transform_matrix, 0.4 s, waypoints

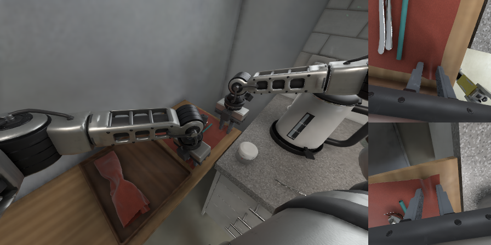R 415 -340 13, -2 4 -100, -92 -40 0, 26. L 334 -150 14, 5 -12 -99, -92 -40 0, 26. Base. Head -22 45. Camera 114 -30 444, 66 -27 -71, -37 -93 0
right matrix: 0.400 -0.916 -0.019 0.415 -0.915 -0.401 0.041 -0.340 -0.045 0.000 -0.999 0.013; gripper: 0.026
left matrix: 0.394 -0.918 0.050 0.334 -0.911 -0.397 -0.115 -0.150 0.125 0.000 -0.992 0.014; gripper: 0.026
base: 0.000 0.000 0.000
head: -0.384 0.785

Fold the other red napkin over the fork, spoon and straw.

right matrix: 0.400 -0.916 -0.024 0.418 -0.915 -0.401 0.048 -0.340 -0.054 0.003 -0.999 0.010; gripper: 0.019
left matrix: 0.400 -0.915 0.053 0.337 -0.908 -0.404 -0.108 -0.148 0.120 -0.005 -0.993 0.011; gripper: 0.019
head: -0.383 0.785
